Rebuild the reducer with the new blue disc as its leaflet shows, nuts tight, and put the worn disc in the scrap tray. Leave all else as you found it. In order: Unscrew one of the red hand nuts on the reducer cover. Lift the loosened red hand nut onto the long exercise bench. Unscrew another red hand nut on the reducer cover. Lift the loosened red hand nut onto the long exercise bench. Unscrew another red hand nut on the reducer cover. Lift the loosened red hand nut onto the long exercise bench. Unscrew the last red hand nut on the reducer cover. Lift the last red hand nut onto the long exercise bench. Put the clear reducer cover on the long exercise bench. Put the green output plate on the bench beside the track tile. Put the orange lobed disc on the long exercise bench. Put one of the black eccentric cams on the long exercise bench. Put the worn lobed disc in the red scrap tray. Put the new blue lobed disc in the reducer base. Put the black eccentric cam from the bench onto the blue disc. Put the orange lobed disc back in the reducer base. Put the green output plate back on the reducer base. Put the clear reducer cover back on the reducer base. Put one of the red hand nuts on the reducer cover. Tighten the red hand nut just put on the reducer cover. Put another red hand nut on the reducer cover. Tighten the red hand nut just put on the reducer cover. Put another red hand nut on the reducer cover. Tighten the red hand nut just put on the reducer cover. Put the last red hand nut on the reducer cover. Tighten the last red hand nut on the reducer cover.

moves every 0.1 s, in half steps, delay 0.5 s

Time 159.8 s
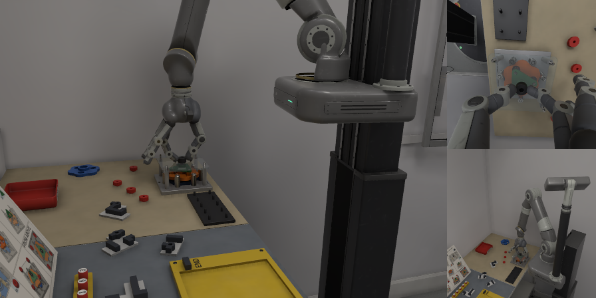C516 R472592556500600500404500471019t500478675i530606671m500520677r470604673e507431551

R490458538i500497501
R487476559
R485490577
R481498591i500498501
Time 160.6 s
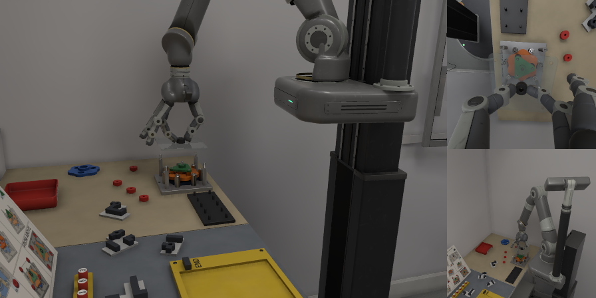C516 R470579563500600500404500471019t500477675i530597676m500520677r470608670e518424553

R485542568
R489560549
R494578529
R498590513
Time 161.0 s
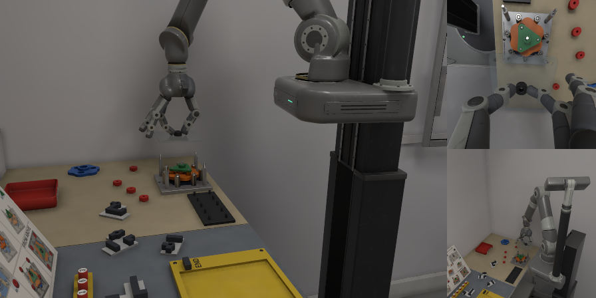C516 R465579587500600499404500471019t500477675i530595676m500520677r470608670e516429566

R500584503
R500568497
R500546497
R500526497
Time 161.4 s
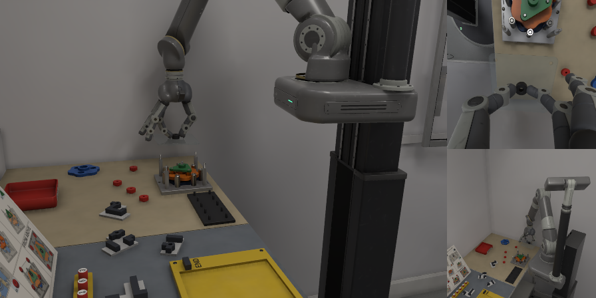C516 R462590600501600499404500471019t500477675i530595676m500520677r470608670e508440576

R502510499
R502502499
hold
hold
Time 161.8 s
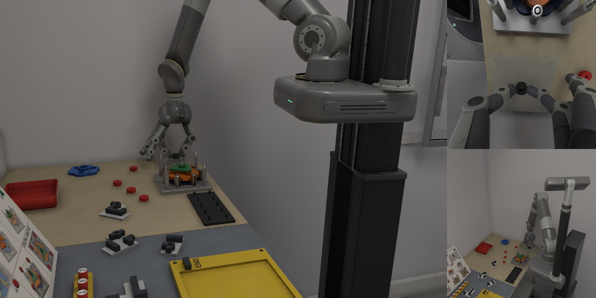C516 R462607601501600499404500471019t500477675i530595676m500520677r470608670e501450580

Rt500513496m500481493
Rt500504499m500494498
R500498500t500499500m500501500
R500494500t500498500m500502500
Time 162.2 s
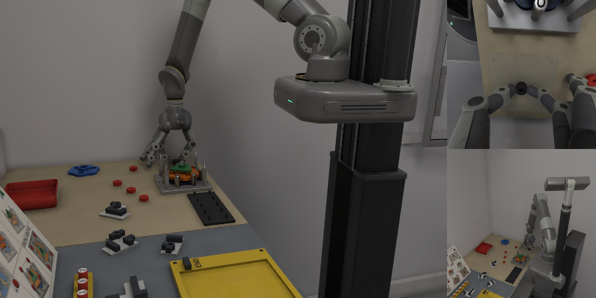C516 R462609601500600500404500471020t500477675i530595676m500520677r470608670e500451581

R500484500t500497500m500503500
R500470500t500496500i500502499m500504500r500501499
R502444499t500488500i500516492m500512500r500508494
R502422496500498500500i500520488r500507495
R503414482500488500500t500491500i500520487r500515489
R507422465499476498500i500512491m500504500
R513442444499462498500i500511491
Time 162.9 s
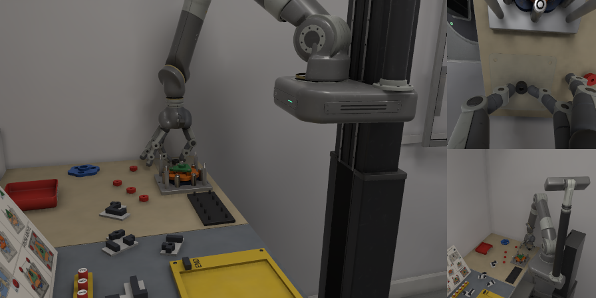C516 R462607601500600500404500471024t500475676i530595676m500523678r470608670e501450580

R517466425500448500500i500507494r500505496
R521488408502438499500t500499500i500505496r500505496
R522502397500432497500i500505496r500504496
R523508392499430498500
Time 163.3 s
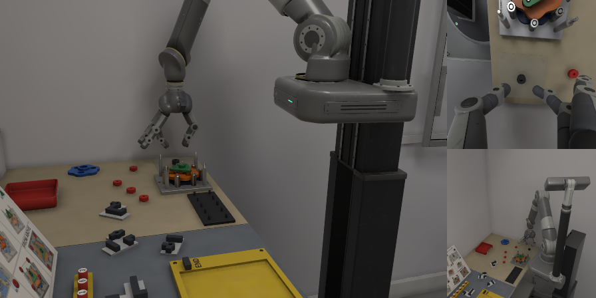C516 R462592599499600500405499467046t500465676i530611668m500534678r470614666e509439575

R523508398499432498500i500505496r500503497
R521506411500440500500r500505496
R515504429500452500500
R508502461499474498500r500503497
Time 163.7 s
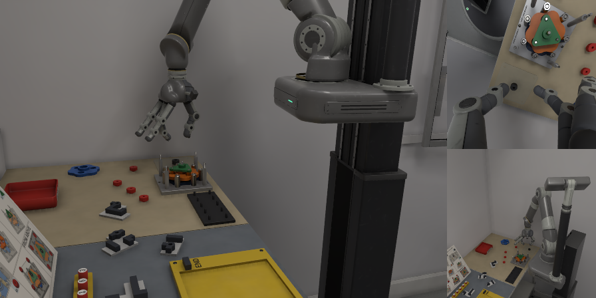C516 R466584581500600501429500430049t500463676i530619662m500535678r470623659e515429566

R504502489499492498500i500502498
hold
hold
R500522500i500503497
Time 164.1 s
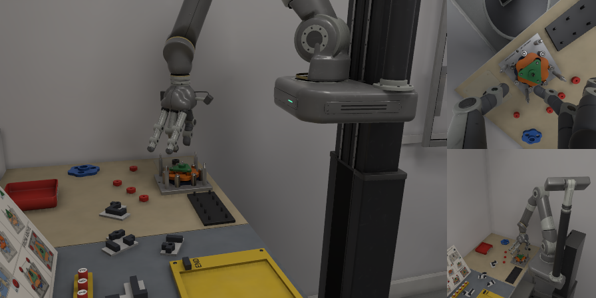C516 R471585560500600501470501405050t500463676i530623658m500535678r470623658e515427559

R500544500
R498550501
R500542500
R502528499
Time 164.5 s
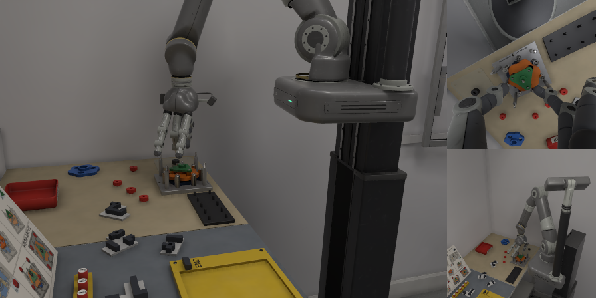C516 R472586557500600500478501403050t500462676i530623659m500535678r470625657e515427559

R500516500
hold
R500502500
hold
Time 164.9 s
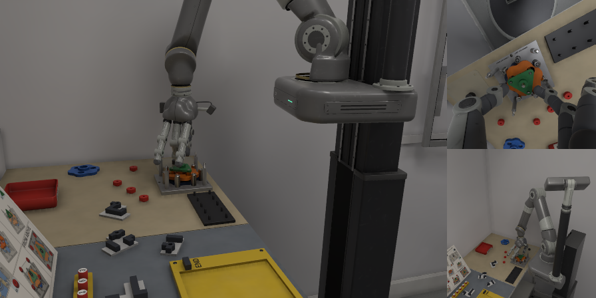C516 R472594557501600500477500403050t500462676i530622659m500535678r470625657e506434559

hold
hold
Rt500504500i500502498m500496500
Rt500512500m500488500
